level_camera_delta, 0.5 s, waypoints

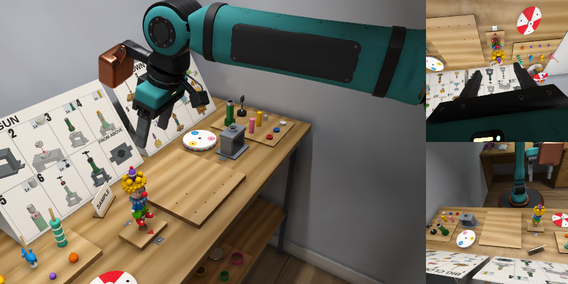R -125 348 584, -29 95 11, -41 -2 -91, 70. Camera 645, 0 54 84, 100 1 0

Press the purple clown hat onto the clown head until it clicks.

done
